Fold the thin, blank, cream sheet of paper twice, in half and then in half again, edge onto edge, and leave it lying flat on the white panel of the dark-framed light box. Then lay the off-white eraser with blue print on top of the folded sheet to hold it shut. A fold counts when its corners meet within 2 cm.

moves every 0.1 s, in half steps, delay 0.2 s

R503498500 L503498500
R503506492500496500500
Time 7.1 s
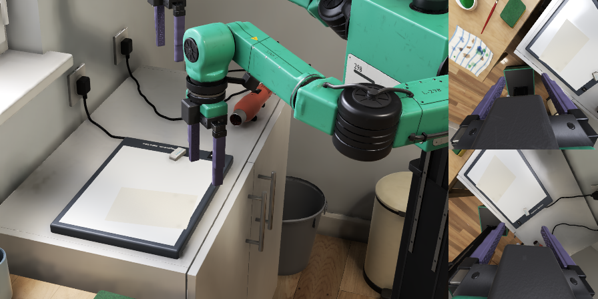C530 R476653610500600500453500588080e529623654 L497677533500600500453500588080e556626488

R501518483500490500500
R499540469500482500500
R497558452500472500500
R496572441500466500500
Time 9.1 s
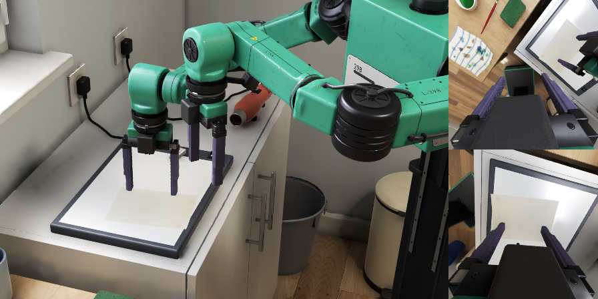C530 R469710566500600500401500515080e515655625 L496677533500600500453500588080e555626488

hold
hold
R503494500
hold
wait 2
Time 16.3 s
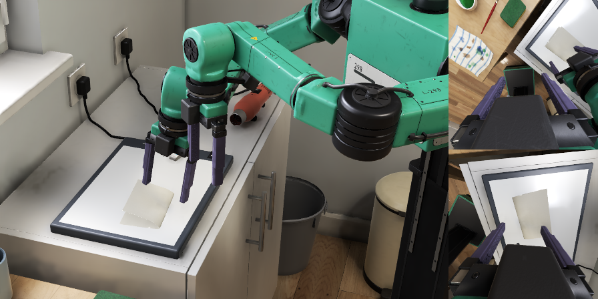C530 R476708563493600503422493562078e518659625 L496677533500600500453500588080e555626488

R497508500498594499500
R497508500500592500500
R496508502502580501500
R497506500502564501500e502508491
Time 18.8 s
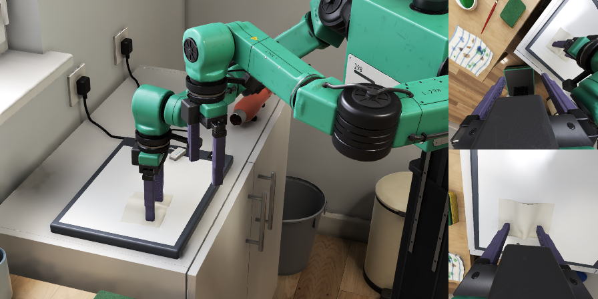C530 R471720563500600500517500598059e520666619 L496677533500600500453500588080e555626488

R506496499500500500495
R504496498
R504496498500500500495
R507496498
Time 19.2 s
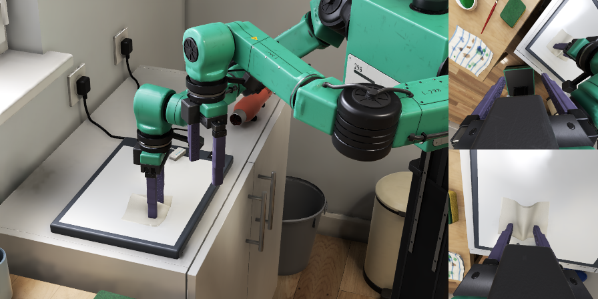C530 R472719563500600500517500598044e521666619 L496677533500600500453500588080e555626488

R506496499500500500493
R503494500
R503492500500500500492
R503490500
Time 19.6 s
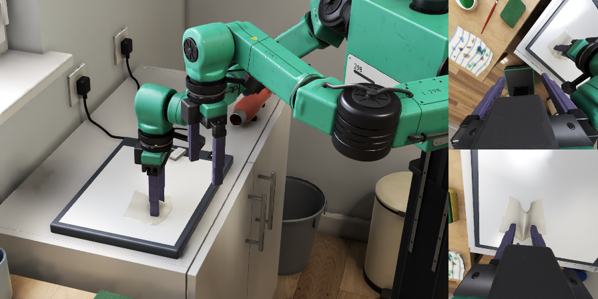C530 R472719563500600500517500598032e521666619 L496677533500600500453500588080e555626488

R503488500500500500497
R503486500
R503486500500500500490
R501488498
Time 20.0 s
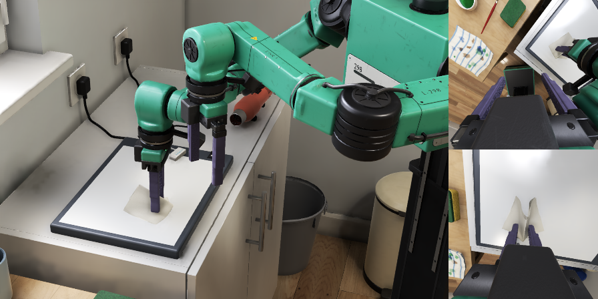C530 R472717563500600500517500598022e520665620 L496677533500600500453500588080e555626488

R501488498500500500494
R503488500500500500494
R504488501500500500495
R503486500
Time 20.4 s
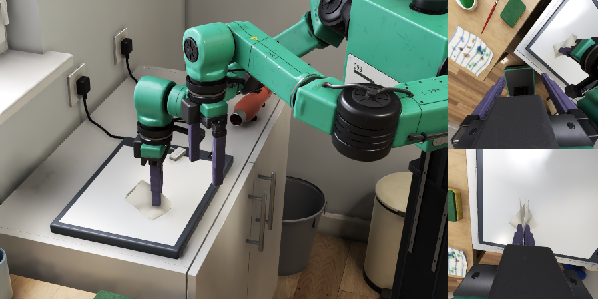C530 R472715563500600500517500598002e520665619 L496677533500600500453500588080e555626488

R503482500
R503472500
R503464500e488484503
R503474500e489484504
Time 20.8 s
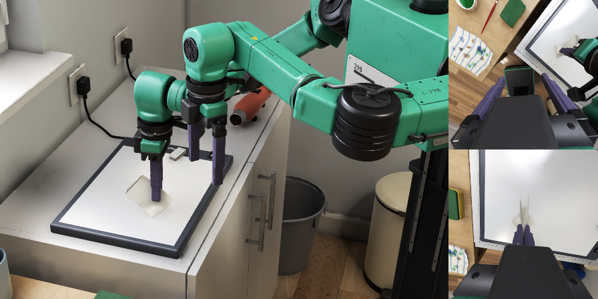C530 R472711563500600500517500598002e519664620 L496677533500600500453500588080e555626488

hold
hold
hold
R504500495485500503500
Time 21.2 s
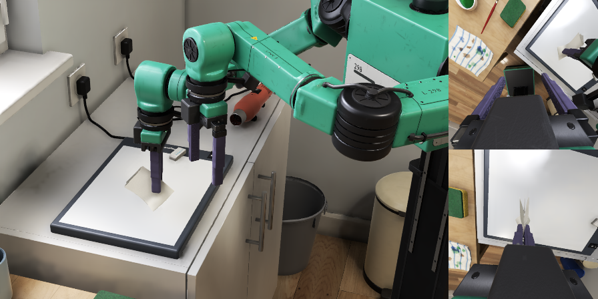C530 R472708563500600500518500598002e518662620 L496677533500600500453500588080e555626488

R503500492467500507500
R505500494451500510500
R507500491441500510500
R506498489439500510500
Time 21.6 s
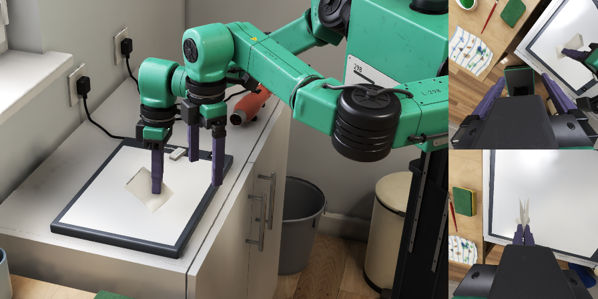C530 R473708562496598479517521596002e523663630 L496677533500600500453500588080e555626488

R506496489440500512500
R505498494446500511500
R504502501453500509500
R506510515471500505500
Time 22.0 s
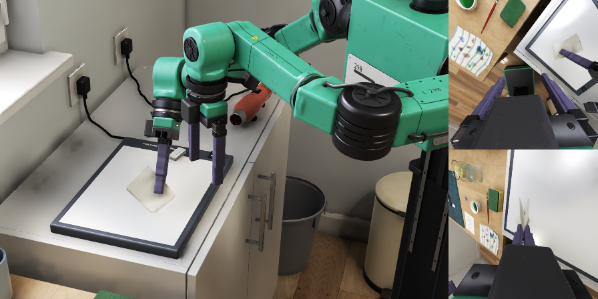C530 R474708560490580441514560579002e537663644 L497677533500600500453500588080e556626488

R508518529488500503500
R510522536
R510520536500500500510
R509514530503500500506
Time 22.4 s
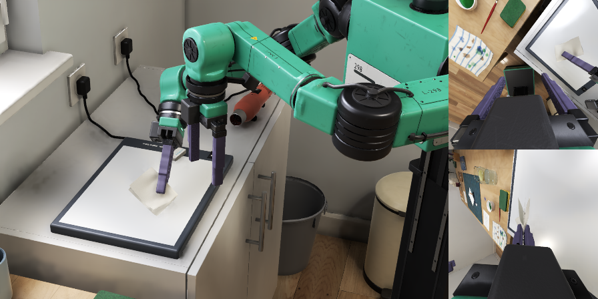C530 R475711566488570430512571569002e545664647 L496677533500600500453500588080e555626488

R506508525506500499530
R505498516512500497500
R504490511521500496540
R506486512532500495523
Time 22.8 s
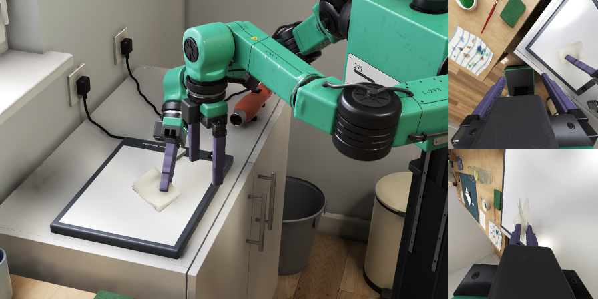C530 R475713571488573433513568572032e547662649 L497677533500600500453500588080e555626488

R508486519541500494519
R507486521542500492500
R505488519536500493500
R505492514521500496500
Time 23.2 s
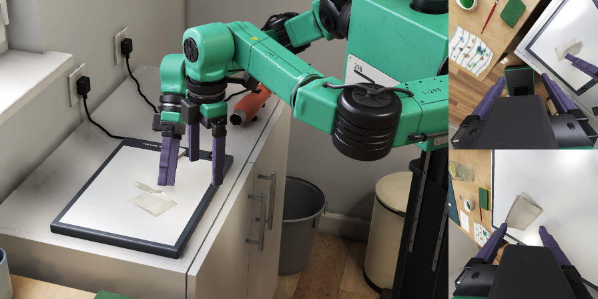C530 R476711575492589455515546587070e539656650 L496677533500600500453500588080e555626488

hold
hold
hold
R503490502515500497500
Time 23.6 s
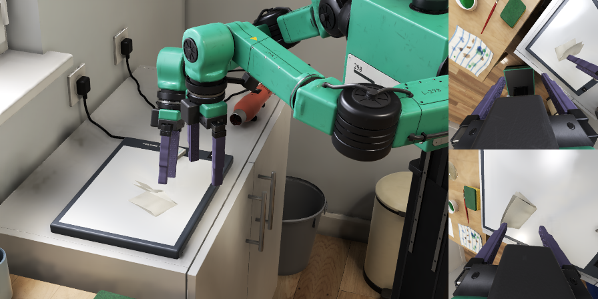C530 R476710576494593463516537591070e536654649 L496677533500600500453500588080e555626488

R505482506532500495500
R505472514546496493500
R506468522551488494494
R505474542537464498500
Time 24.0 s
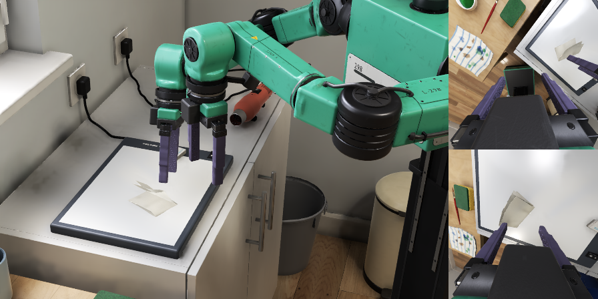C530 R477707578497598482516518597070e529654644 L496677533500600500453500588080e556626488

R508486562518440499489
R511494574507426501500
R509496576502422501494
R509498576500420500500
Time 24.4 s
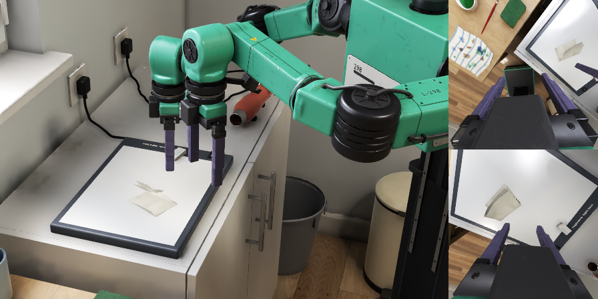C530 R477704588500600500486500599059e526651643 L496677533500600500453500588080e555626488

R509500573501418498497
R509506573501424498500e507346511
R509512576500434500500e511372496
R506516573500452503500
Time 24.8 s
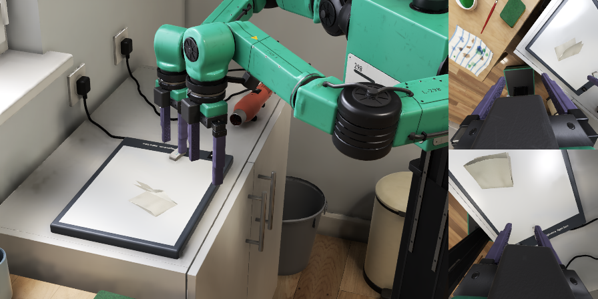C530 R479705606501600500429500570050e530620654 L496677533500600500453500588080e556626488

R506518561500468503500
R506514535500482500500
hold
hold
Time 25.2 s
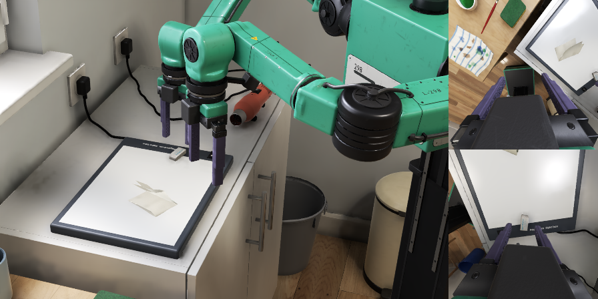C530 R480709618500600499413500549050e532608653 L497677533500600500453500588080e555626488

hold
hold
hold
R502512501500498500496
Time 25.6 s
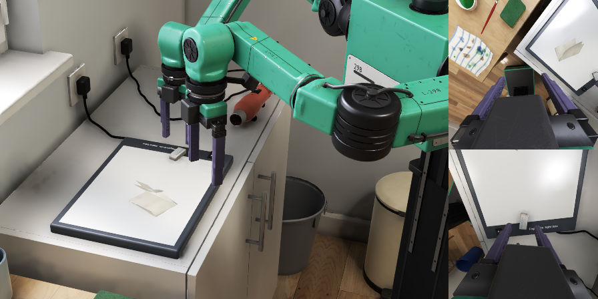C530 R480709618500600500413500549050e532608653 L496677533500600500453500588080e555626488

R502528501500496500493
R503538500
R503536500502498501500
R503528500
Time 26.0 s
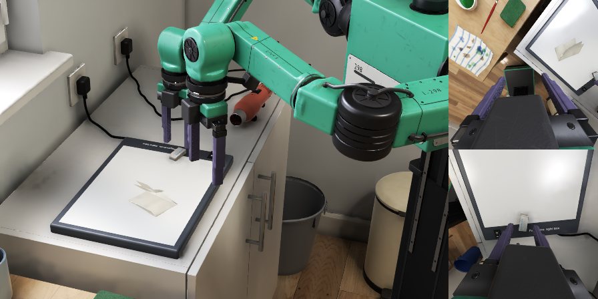C530 R480713618500600500412500547043e532611654 L497677533500600500453500588080e555626488

R503518500
R503508500
hold
hold
